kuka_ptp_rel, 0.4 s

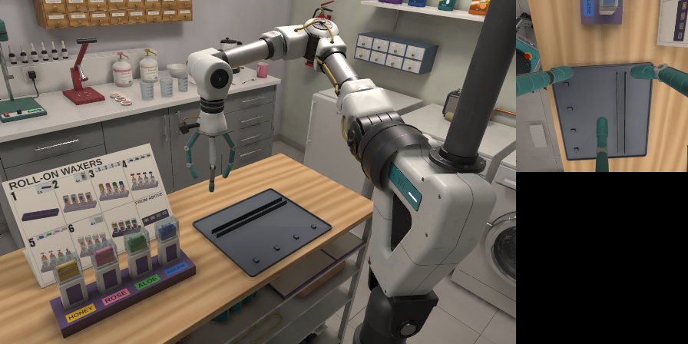R joints -11 112 10 113 -72 79 -66, 391 -380 275, 2 -1 -100, 4 -100 1, 79, tips 0 -46 199, 40 23 200, -40 23 200. Torso joints 442. Base. Camera 395 516 811, -13 -86 -49, -99 12 6

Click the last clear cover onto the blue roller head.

PTP_REL {A1 2.37, A2 -1.27, A3 -1.18, A4 0.59, A5 -0.60, A6 1.46, A7 -0.04}
GRIP(79.6)
